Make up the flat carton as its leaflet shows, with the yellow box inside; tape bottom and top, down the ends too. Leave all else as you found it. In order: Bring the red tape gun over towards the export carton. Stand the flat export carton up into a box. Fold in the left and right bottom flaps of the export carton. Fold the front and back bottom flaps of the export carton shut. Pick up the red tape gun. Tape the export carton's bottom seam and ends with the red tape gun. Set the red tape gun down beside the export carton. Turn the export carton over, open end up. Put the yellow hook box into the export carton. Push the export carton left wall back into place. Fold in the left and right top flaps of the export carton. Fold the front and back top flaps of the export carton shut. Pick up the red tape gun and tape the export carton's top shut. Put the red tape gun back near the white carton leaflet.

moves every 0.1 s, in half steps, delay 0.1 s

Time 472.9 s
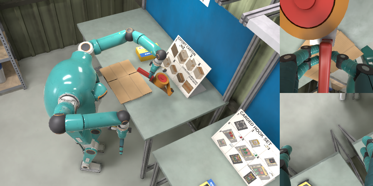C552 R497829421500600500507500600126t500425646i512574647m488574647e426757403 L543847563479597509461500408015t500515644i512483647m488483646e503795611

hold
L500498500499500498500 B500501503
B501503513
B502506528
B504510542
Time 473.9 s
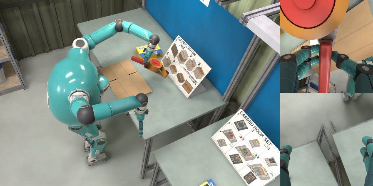C552 R522829453500600500482500598126t500425646i512574647m488574647e455757415 L531847601478597503485500401015t500515645i512483647m488483646e483795636

B505516567
B504514561
B504512552
B503509540
B502506526
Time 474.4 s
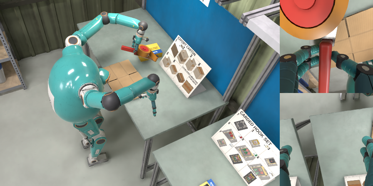C552 R537829486500600500460500592126t500425646i512574647m488574647e482757435 L512847633478597498509500400015t500515645i512483647m488483646e456795656

B501503512
hold
hold
hold
hold
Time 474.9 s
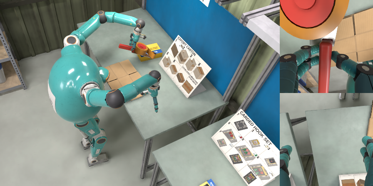C552 R539829491500600500457500590126t500425646i512574647m488574647e487757439 L509847637478597497512500401015t500515645i512483647m488483646e450795659

hold
L488498514500506498500
L474498531500514498500
L458500553500522498500
L445502573500528498500
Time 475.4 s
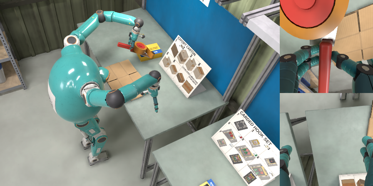C552 R539829491500600500457500590126t500425646i512574647m488574647e487757439 L503848643478598499502500400015t500515645i512483647m488483646e444795663

L437502581500532498500
L437502581502534499500
L439502582502534500500
L438502584500534500500
L436502583500534498500t500471484i500530483
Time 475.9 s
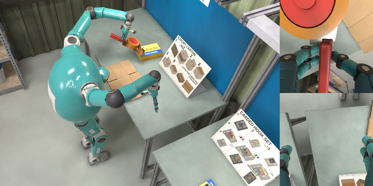C552 R539829491500600500457500590126t500425646i512574647m488574647e487757439 L488849664478597506474500404015t500515645i512483647m488483646e428795671

L436502583500534498500
L436502583500534498500
L434502583500534498500e426488506
L434502583500534498500e434484502
L436502583500534498500
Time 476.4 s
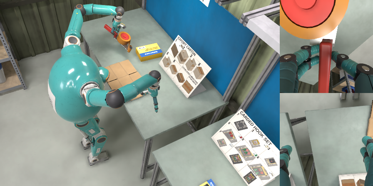C552 R539829491500600500457500590126t500425646i512574647m488574647e487757439 L470850687481597512444500417015t500515645i512483647m488483646e408793674

L439508580500532498500
L444516575500530500500
L451530566500526500500
L457542557500522498500
L460548552500518498500
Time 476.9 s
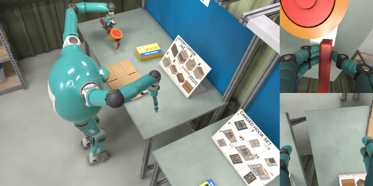C552 R539829491500600500457500590126t500425646i512574647m488574647e487757439 L453858709486597518422500437015t500515645i512483647m488483646e392792674

L464548547500514498500
L473546533500510498500
L485544519500506498500
L494540509
L497538503
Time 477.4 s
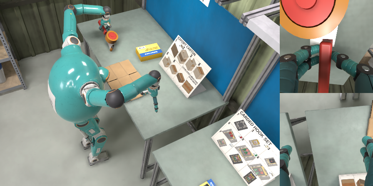C552 R539829491500600500457500590126t500425646i512574647m488574647e487757439 L447871718487597519417500444015t500515645i512483647m488483646e390795674

L497538503
L497538505
L495536503
L495534503
L497530503
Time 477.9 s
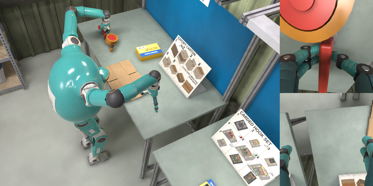C552 R539829491500600500457500590126t500425646i512574647m488574647e487757439 L446880719488598518417500444015t500515644i512483646m488482647e391798675

L500524502
L500520500
L500514500i500528487
L500506500
hold
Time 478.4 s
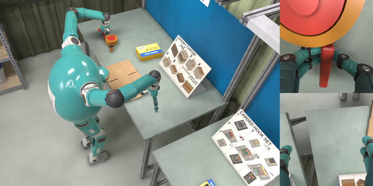C552 R539829491500600500457500590126t500425646i512574647m488574647e487756440 L446886719489598519417501444015t500517645i512485644m488484647e392801675

hold
Lt500469483i500526488
R499500504502500500500
R498502510506498501500
R496502517514494501500e500508492
R495504528522492503500e497508489
R492502539530490503500e499512485
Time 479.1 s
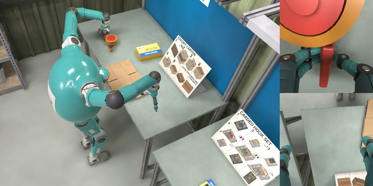C552 R538829495498600510454491588126t500425646i512574647m488574647e487758438 L446886719489598519417501444015t500517645i512485644m488484647e392801675

R492500549536490503500e500516482
R492494558543490502500e499518479
R494490565547490501500e501524478
R501480570554490497500e502528474 Lt500468482i500525489
R507470572559494494500e503532472
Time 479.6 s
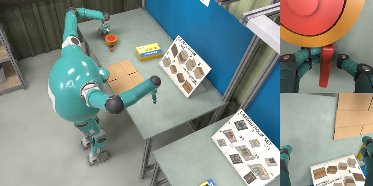C552 R536828510494590544447460574126t500425646i512574647m488574647e487761434 L446886719488598519417501444015t500517645i512485644m488484647e392801675

R514458569562500491500e499532471
R523452563563506489500e505538472
R537446557563512487500e507542473
R549446545561520486500e510544476
R560452531555528487500e512548476
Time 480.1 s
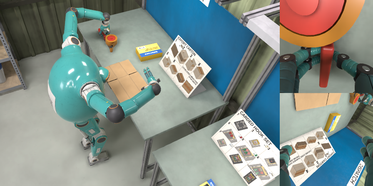C552 R543814529505551586443431544126t500425646i512574647m488574647e488770427 L446886719489598519417501444015t500517645i512485645m488484647e392801675

R570458517546534489500e514550479
R576480502537540493500
R578504493527544498500
R573526487517544504500 Li500524490m500526487
R568550484505544512500
